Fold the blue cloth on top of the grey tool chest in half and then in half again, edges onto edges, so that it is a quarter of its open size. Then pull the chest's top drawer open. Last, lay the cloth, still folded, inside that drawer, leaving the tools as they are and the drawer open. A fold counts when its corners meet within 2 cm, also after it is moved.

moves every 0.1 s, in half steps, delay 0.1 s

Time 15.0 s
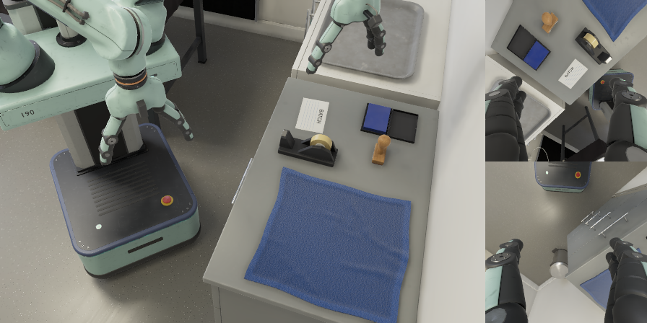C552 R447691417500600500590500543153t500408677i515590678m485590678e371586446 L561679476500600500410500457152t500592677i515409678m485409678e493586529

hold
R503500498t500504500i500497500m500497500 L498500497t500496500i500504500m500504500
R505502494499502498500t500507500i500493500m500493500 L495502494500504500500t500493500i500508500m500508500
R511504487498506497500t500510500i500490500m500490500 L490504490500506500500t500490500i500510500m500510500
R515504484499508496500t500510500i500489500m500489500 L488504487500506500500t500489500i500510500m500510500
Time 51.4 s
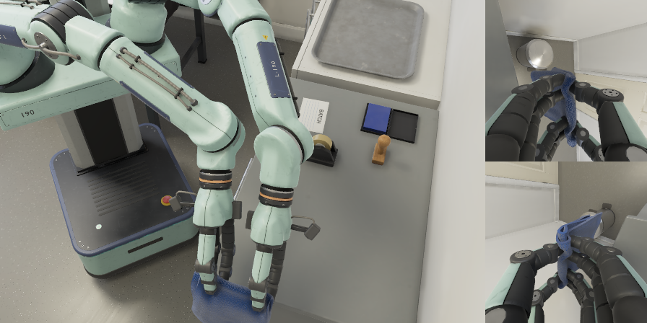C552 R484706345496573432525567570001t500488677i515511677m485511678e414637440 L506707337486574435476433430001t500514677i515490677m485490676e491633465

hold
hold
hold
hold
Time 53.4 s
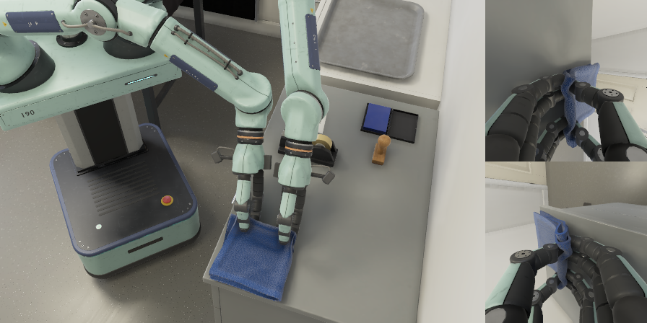C552 R501728392495573432525567570001t500488677i515511677m485511678e427642465 L523728384486574434476433430001t500514677i515490677m485490676e517626500

R506502518 L509498519
hold
R497500500
hold
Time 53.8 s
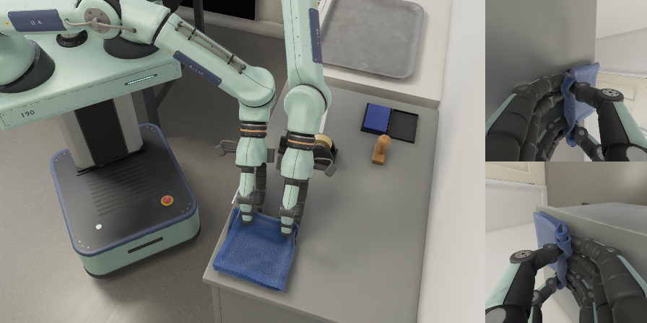C552 R502728396495573432525567570001t500488677i515511677m485511678e428642468 L524728388486574434476433430001t500514677i515490677m485490676e519625504

hold
R498498501t500529483i500481491m500477489 L503498500t500472484i500521490m500519491
Rt500512492i500495496m500492495 L504496502t500490493i500504496m500503497
R500496503t500490498i500512500m500512499 L504494505t500514499i500482500m500482501
R500496507t500481500i500519501m500520500 L505494506t500523500i500473501m500473502
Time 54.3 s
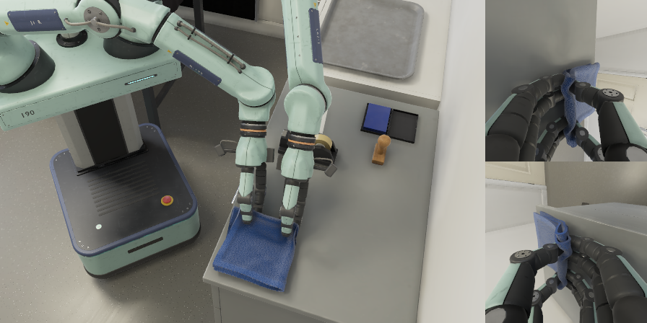C552 R502728396495573432525567570002t500487677i515511677m485511678e428642468 L524728388486574434476433430002t500515676i515490677m485490676e519625504

R503492510t500479501i500521502m500521501 L504492509t500526501i500472501m500472502
R504490512m500515501 L504492512t500517501i500482501m500483501
R506490515t500495501i500505501m500505501 L505490516t500506500i500494500m500494500
R508490521 L505490521t500499500m500501500
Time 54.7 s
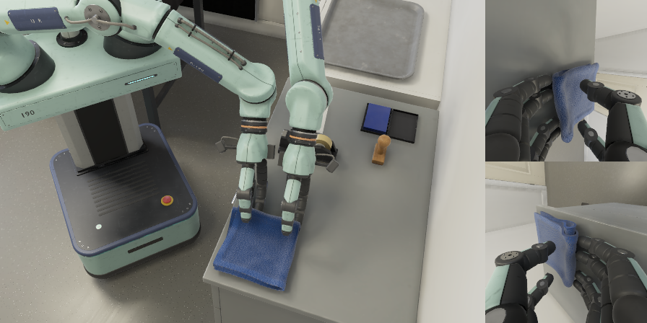C552 R503726398495573432525567570041t500467676i515531678m485531678e428641469 L525727390486574434476433430054t500539676i515463678m485463678e519624506

R510488527t500502500i500498500m500498500 L509488526t500498500i500502500
R510486530 L510484530
R510478530 L510476530
R510468530 L510468530
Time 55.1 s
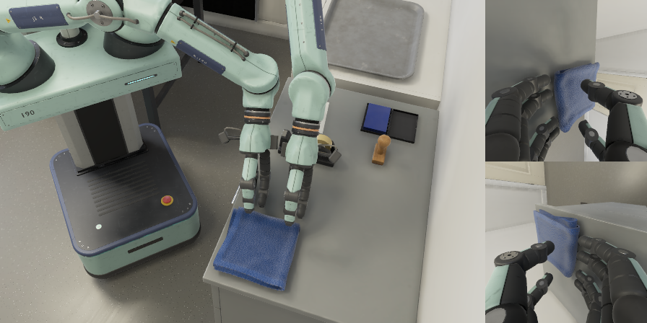C552 R505724403495573432525567570042t500467677i515531678m485531678e429641473 L527724395486574434476433430053t500538676i515463678m485463678e519621511

R509452526 L508452524
R503442518503500498500 L508442521e487464529
R481452509517502493500 L506442523506502498500e480458520
R458472503531502488500 L507448527510502497500
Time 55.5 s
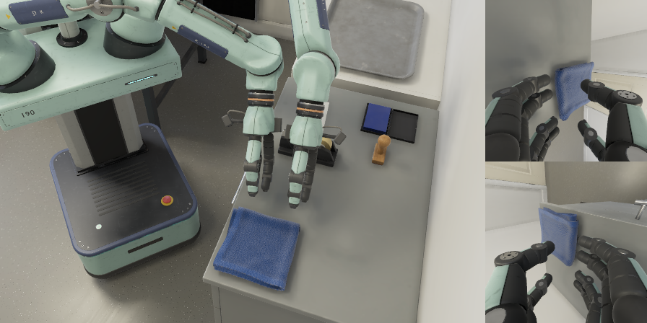C552 R507715409495574432525566571041t500468677i515531678m485531678e428635476 L529715401486574434476433430053t500538676i515463678m485463678e518615518

R442486498541502485500 L507452534515502497500
R432494502546504482500 L508454546519500496500
R430498506548504480500 L509454553522500496500
R431506508550504481500 L507460557522502496500
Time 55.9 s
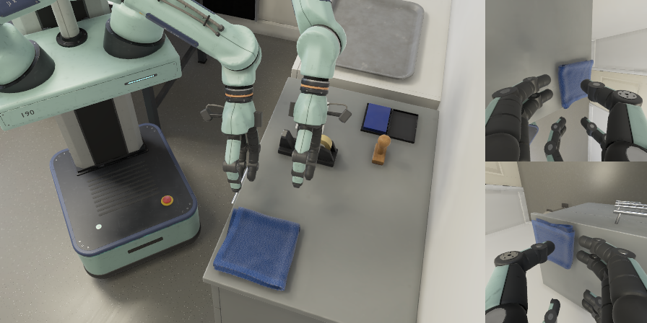C552 R496711410503589454532543584041t500468677i515531678m485531678e415615463 L531704409488581442473441424053t500538676i515463678m485463678e511604520

R431514508550502481500 L505470561524502495500
R431520508550502481500 L503476565524502495500
R442530512550502481500e415496403 L500476569524502495500
R456542517550504481500e433518411 L502476570524500495500
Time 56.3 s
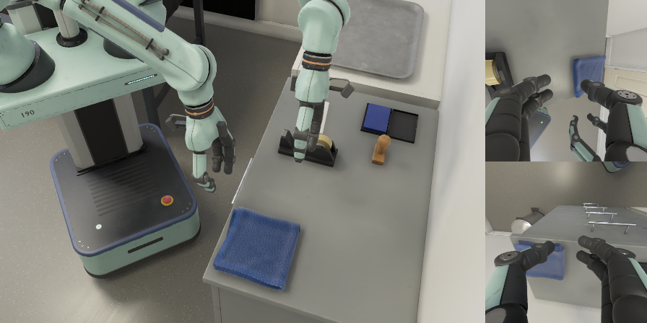C552 R482714413516598487538506592041t500468677i515531678m485531678e394604443 L532697422490589456471455416052t500538676i515463678m485463678e502594523

R466554522552504480500e443538411 L500478572524500495500
R473570524557504476500e446564401 L490482579524502495500
R480582530561504475500e451594395 L478486585524502495500
R489584533561504475500e456618398 L472492584522502496500
